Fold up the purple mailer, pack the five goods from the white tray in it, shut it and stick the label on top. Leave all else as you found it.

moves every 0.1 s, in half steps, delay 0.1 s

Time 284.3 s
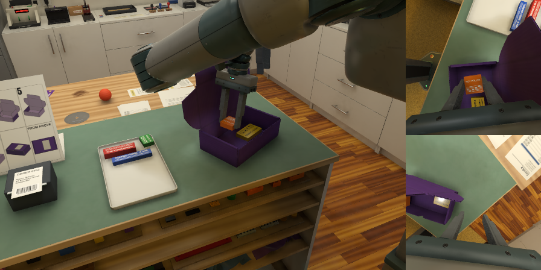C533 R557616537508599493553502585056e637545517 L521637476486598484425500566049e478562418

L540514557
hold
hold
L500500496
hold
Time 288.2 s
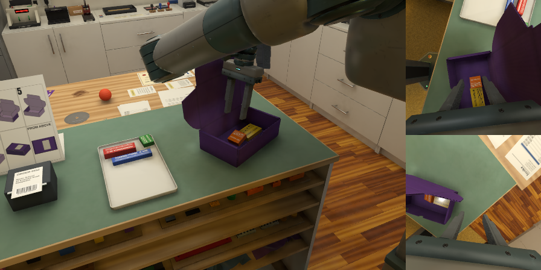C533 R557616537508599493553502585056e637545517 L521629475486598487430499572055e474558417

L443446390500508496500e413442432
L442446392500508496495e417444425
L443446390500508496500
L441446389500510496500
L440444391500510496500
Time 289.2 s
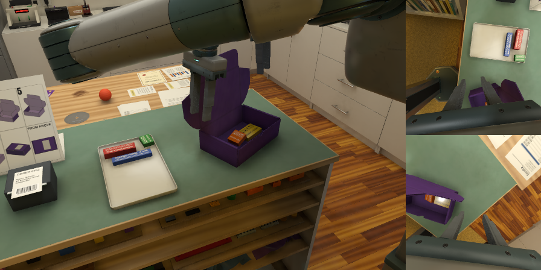C533 R556616537508599493553502585056e637545517 L489607440491599492441501581045e443538375

L376474534502510497500
L374476538502510497500
L374476538502510497500
L371478538504510498496
L374478538504510498500
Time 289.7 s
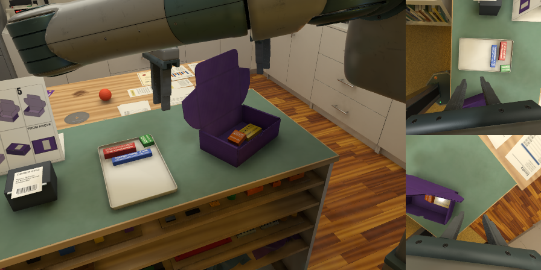C533 R556616537508599493553502585056e637545517 L461602448494600494448502585037e440531367

L379486536504510498500
L397516533504510498500
L420556531504510498500
L448598527504510498500
L466622524504510498503
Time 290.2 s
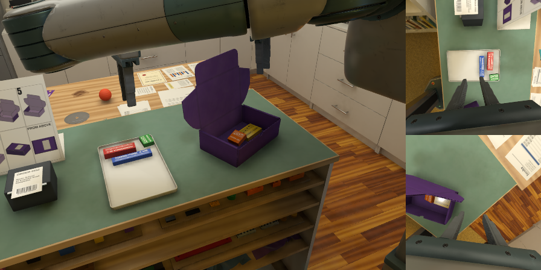C533 R556616537508599493553502585056e637545517 L440607455497600496454502589037e441531368

L480632521504510498500
L486634519504510500496
L490636520504510500500
L492638521506510499500
L492630521504510498500
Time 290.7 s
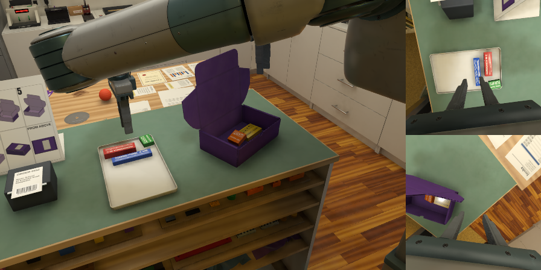C533 R556616537508599493553502585056e637545517 L435635460499600499461501592036e445544374

L492616516504508498500
L496578510503506499500
L502542504
hold
L506502499
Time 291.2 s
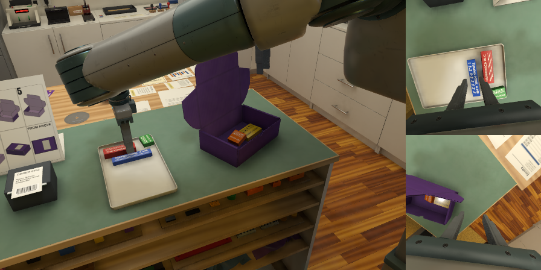C533 R556616537508599493553502585056e637545517 L433651463501600500464500593036e449551379

hold
hold
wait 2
L504500500
L506500501
hold
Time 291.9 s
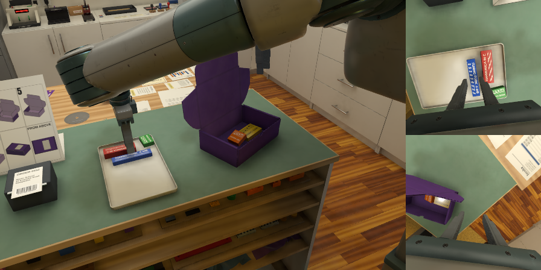C533 R556616537508599493553502585056e637545517 L434651463501600500464500593036e449552379

L503498499
hold
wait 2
L500528496499500502500
L498556492
L499566490
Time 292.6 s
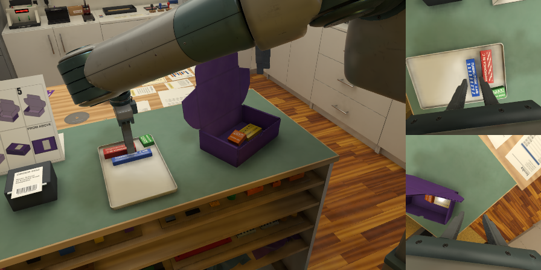C533 R556616537508599493553502585056e637545517 L433654463500600500464500593036e450553381

L501554494
L502530497
hold
hold
L504500498500500500484
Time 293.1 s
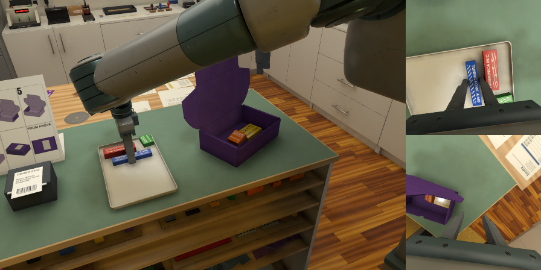C533 R556616537508599493553502585056e637545517 L433662463500600500464500593036e452557382

hold
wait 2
L504496498
L504486498
L507468493
L520444479502506501500
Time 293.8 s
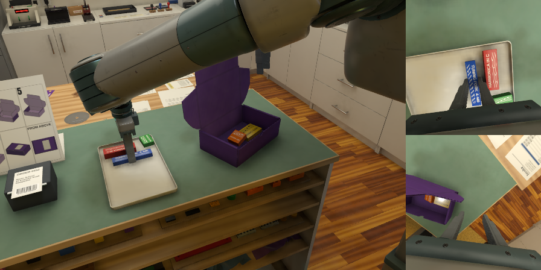C533 R556616537508599493553502585056e637545517 L433661462500600499464501593027e452556382

L538428460502512501500
L564438434500520500500e479472461
L583458415498526499500e482480456
L593480402498530499500
L595488399498532499500
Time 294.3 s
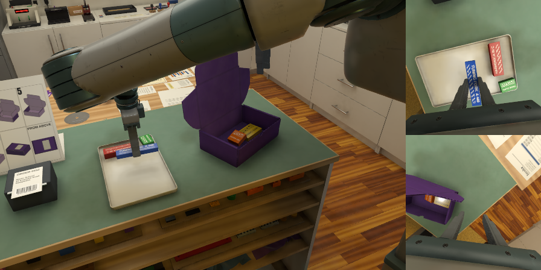C533 R556616537508599493553502585056e637545517 L444649452499600501476499597027e445548365

L596488397498534499500
L598486398498534499500
L600490397498534499500
L602490403498534499500
L607482437498534499500
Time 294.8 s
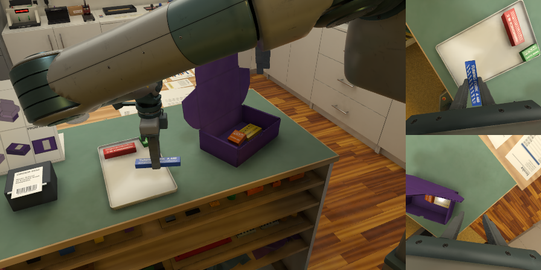C533 R556616537508599493553502585056e637545517 L464646431499600501500499600027e443546349

L613470476498536499500
L620460519498536499500
L621456544498536499500e512520615
L618454556497534501500
L616454559497532501500
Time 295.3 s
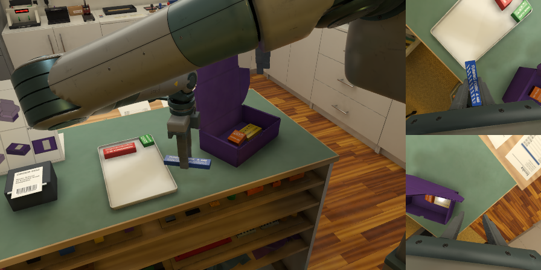C533 R556616537508599493553502585056e637545517 L490638431500600501528500596027e444548360

L614456563498532499500
L607462570500534500500
L587486588500536500500
L564510605500536500500
L544532619500534500500
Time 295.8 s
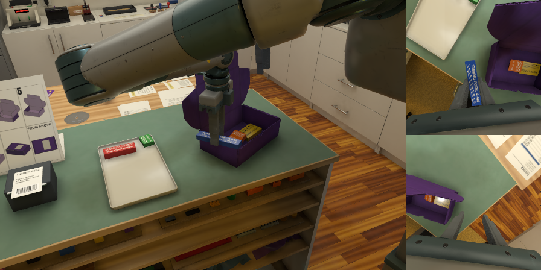C533 R556616537508599493553502585056e637545517 L509631445500600500549500587027e452552386

L532540623501532498500
L527544617503530499500
L522540602503528499500
L515528568
hold
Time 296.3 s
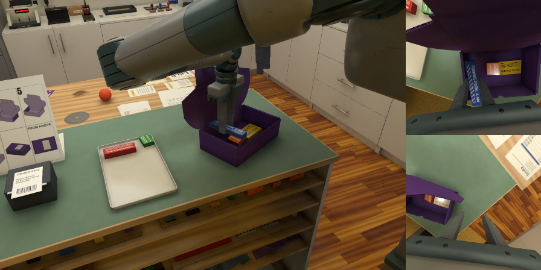C533 R556616537508599493553502585056e637545517 L516640470500600499568500573027e463555406

L503504507502502501500
hold
hold
hold
hold
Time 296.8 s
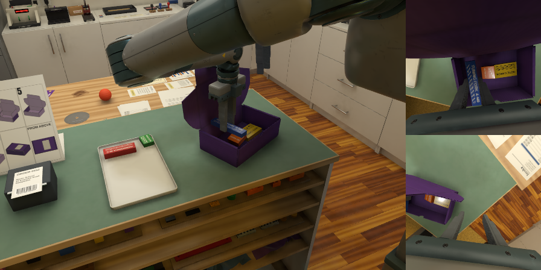C533 R557616537508599493553502585056e637545517 L516640473500600500569500572027e463555406

hold
L500502496
L500502493
hold
hold
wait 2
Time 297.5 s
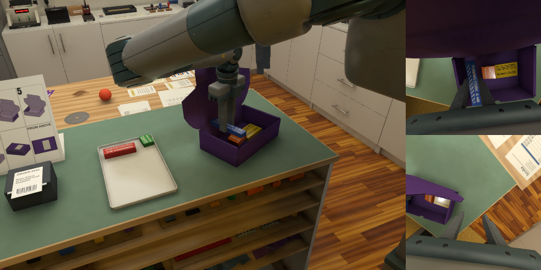C533 R557616537508599493553502585056e637545517 L516641473500600500569500572027e463555406

L503536499
L502570501
L501598503
L499598506
L501582503
L502558501502500501514
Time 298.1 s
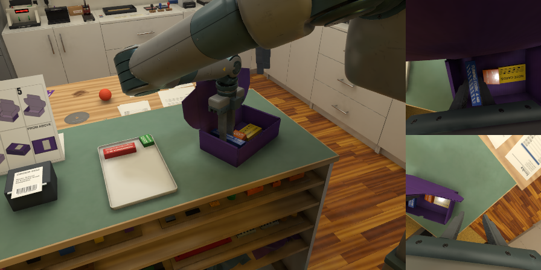C533 R557616537508599493553502585056e637545517 L516656474500600499569500572027e468563406

L502532497502500501511
L502514497
hold
hold
hold
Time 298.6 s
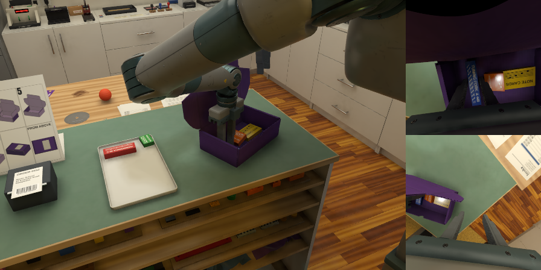C533 R557616537508599493553502585056e637545517 L516662474500600500569500572038e469565406

L502496497
L503472495
L505442496
L505410496
L498396492500500500504
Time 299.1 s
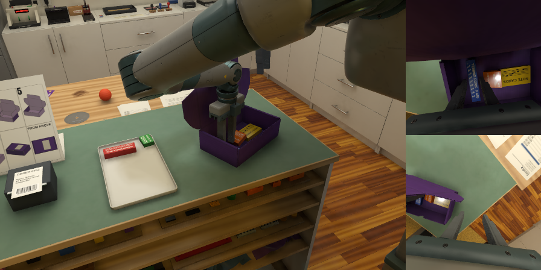C533 R557616537508599493553502585056e637545517 L516654474500600500569500572038e467561406

L475404464499492502500
L450422432500484504500
L431436406500476504500
L423440396500474504500
L420440397500474504500
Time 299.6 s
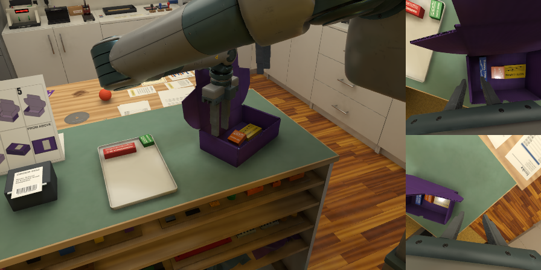C533 R557616537508599493553502585056e637545517 L506636461498600501561500580042e455552394

L420438397499474506505
L420438397499474506500
L419438399499474506500
L412438413500472504500
L405440437501472506500
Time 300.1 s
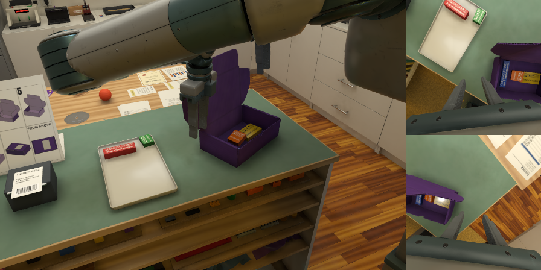C533 R556616537508599493553502585056e637545517 L488622441494600501544502590047e443541369

L397442481500472507500
L390448522499472506504
L389450551499474506500
L387450562500474504500
L389450563501474506500e502474558
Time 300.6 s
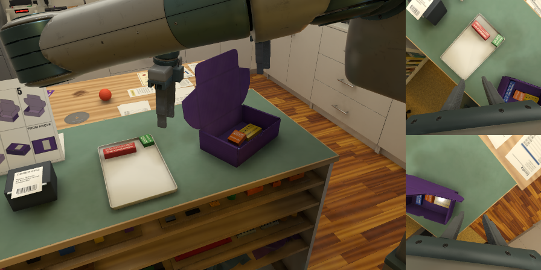C533 R556616537508599493553502585056e637545517 L464611444490600499525503597051e440532362

L388448560501474506500e504474566
L388448560502474508500
L389454559502474508500
L399488558502472508500
L412530552502470508500
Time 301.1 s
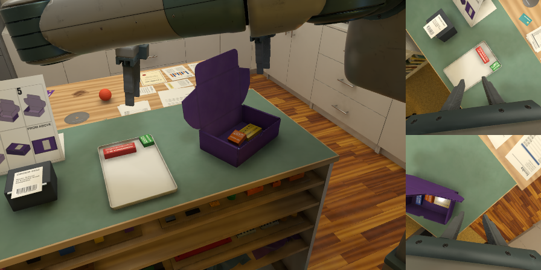C533 R556616537508599493553502585056e637545517 L438602459487599497503503600051e440526370

L433578544502470508500
L450610532502472508500
L463628526502474508500
L466634524502474508500
L468636525502474508500
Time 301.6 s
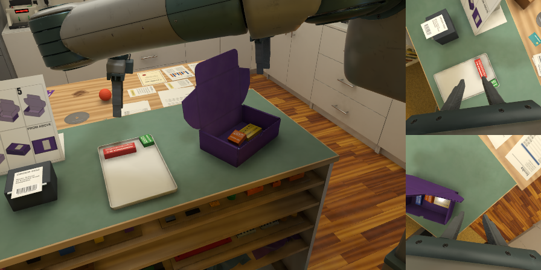C533 R556616537508599493553502585056e637545517 L428622466484598495484503599051e444536381

L469638523503476507500
L475630522503478507500
L486616522503482507500
L497576517
L505540508502494504500
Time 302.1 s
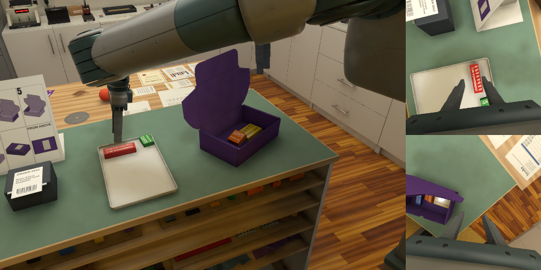C533 R556616537508599493553502585056e637545517 L422647471481598492468501595051e453549393

hold
hold
hold
hold
hold
hold
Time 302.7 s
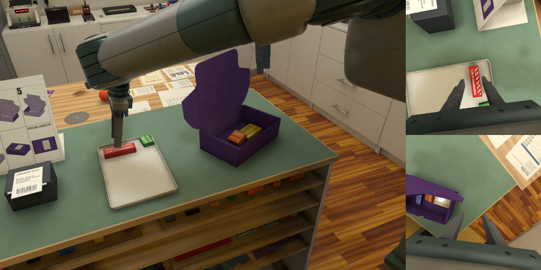C533 R556616537508599493553502585056e637545517 L421649471480598492466500594051e454550393

L519496507
L520496510
hold
hold
hold
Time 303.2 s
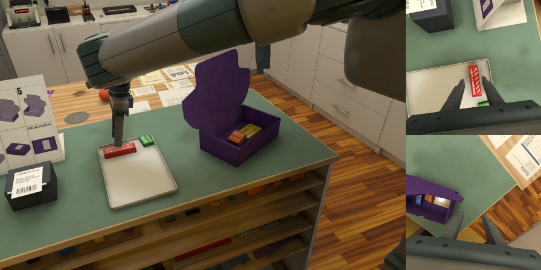C533 R556616537508599493553502585056e637545517 L421649471480598492466500594051e454550394

L518500504
L520514505501506498500
L524530507
L524542510
L526544511503506499500
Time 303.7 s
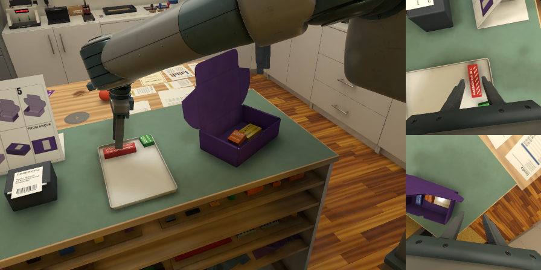C533 R556616537508599493553502585056e637545517 L422653472481598492467501594051e456552396

L526542511503508499500
L529536511504508498500
L528522512
L529508511
hold
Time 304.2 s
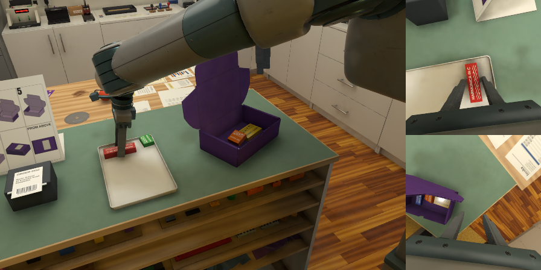C533 R556616537508599493553502585056e637545517 L421661472481598493467500594051e459556398

L534496514504508498475
hold
hold
hold
L534492514
L530482512501506498500
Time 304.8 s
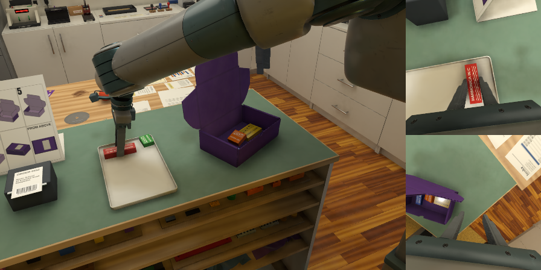C533 R556616537508599493553502585056e637545517 L421661472481598493467500594033e459556398

L526464507
L518434485500502500500
L516412458500498500500
L522410429501496498500
L533422405502496497500
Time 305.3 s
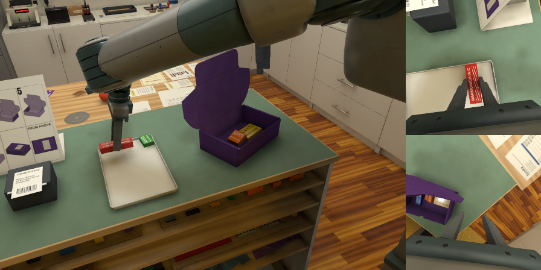C533 R556616537508599493553502585056e637545517 L421647463479598492464500593033e451549387

L533436389502496497500
L525440379499494497500
L516444374498490499500
L518444375498490499500
L531448376498490499500
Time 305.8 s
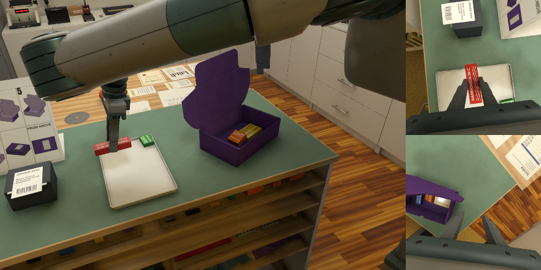C533 R556616537508599493553502585056e637545517 L425635441480598493460499592033e442540360

L549452382498490499500
L577462397498490499500
L602470415498490499500
L618478427498490499500
L623484433498490499500
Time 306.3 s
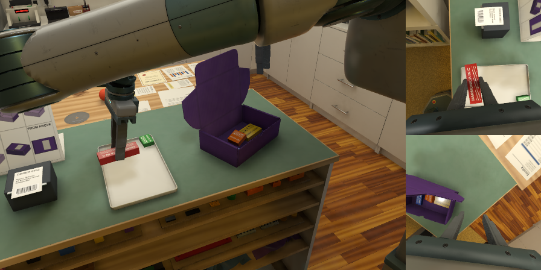C533 R556616537508599493553502585056e637545517 L443626419481598491453499588033e441535341

L623486433498490499500
L622486432498490499500
L623486430498492499500e502514513
L622490434498492499500e501518524
L621496464498490499500
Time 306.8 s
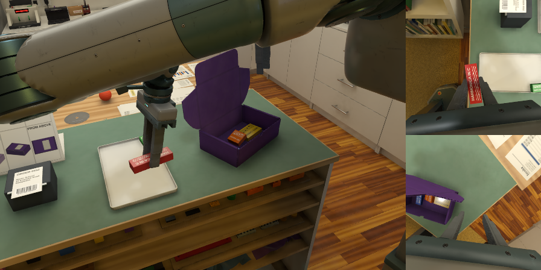C533 R556616537508599493553502585056e637545517 L466623406481598490448499585033e441536336

L616504506498490499500
L603514554498490499500
L587522588498490499500
L576526610498490499500
L573526615500492500500
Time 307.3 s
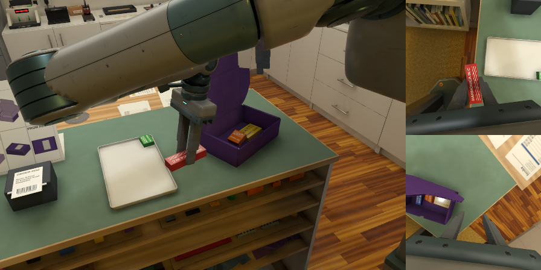C533 R556616537508599493553502585056e637545517 L488626419483598487441500581033e444548358

L572524617502492501500
L571522614503492499500
L571522614503492499500e555532639
L569524613502492501500
L569524613502492501500
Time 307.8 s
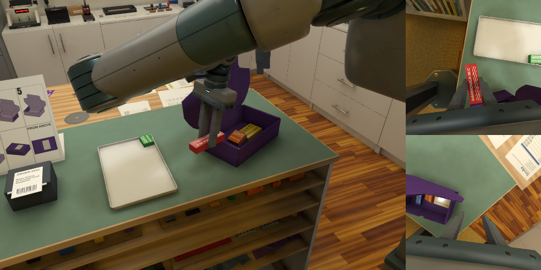C533 R556616537508599493553502585056e637545517 L502631444484598486436500577033e454557387

L570524611500492500500
L571522614503492499500
L571522614503492499500
L571524614503492499500
L569526610502492501500
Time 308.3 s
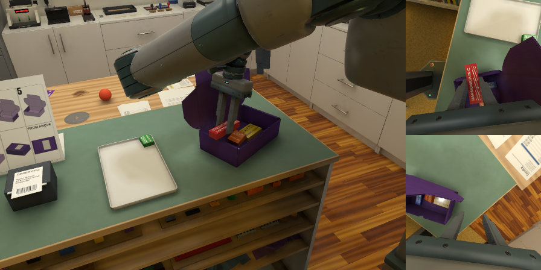C533 R557616537508599493553502585056e637545517 L515636466485598485432500573033e470562410

L566526604502492501500
L558522589502492501500
L539514559
hold
L504502505
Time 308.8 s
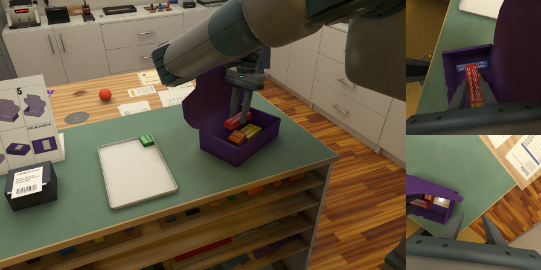C533 R557616537508599493553502585056e637545517 L526640483485598484428500570033e485563424

L500500496503500499500
hold
hold
hold
L502526497
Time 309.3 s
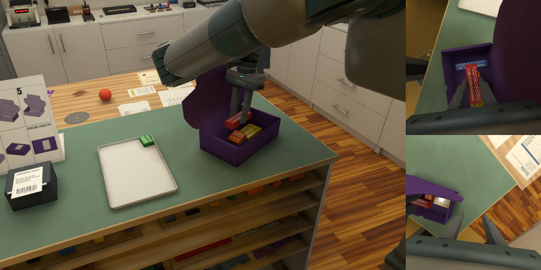C533 R557616537508599493553502585056e637545517 L526640483485598485428500570033e485563424

L501552494
L501572491
L501572491
L500562493
L501550494500500500515
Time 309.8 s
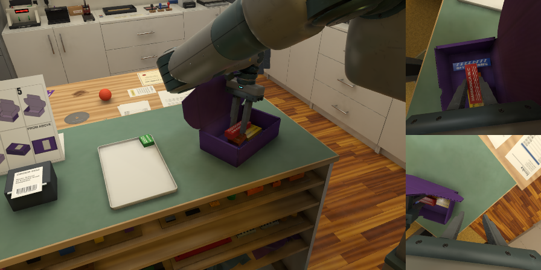C533 R557616537508599493553502585056e637545517 L526652483485598485428500569033e488568422

L502530497500500500510
L502512497
L504484493
L504454493
L503432495
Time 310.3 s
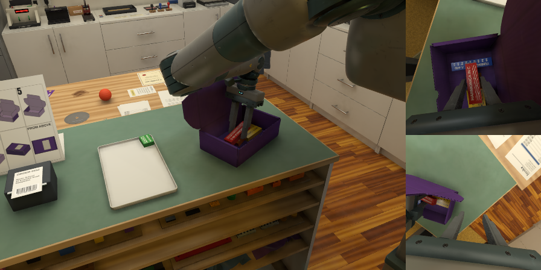C533 R557616537508599493553502585056e637545517 L526652483485598485428500569043e488568422

L497426489500500500503
L479440454501502498500
L456452419501504498505e435488449
L436462390502506497500
L431466380500506496500
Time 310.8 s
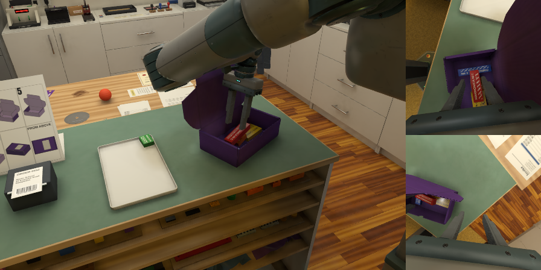C533 R557616537508599493553502585056e637545517 L521639473486598487429499571049e476564414

L429468379500506496500
L431468380499506497505
L431468383499506497500
L430468384499506497500
L429466386499506497500
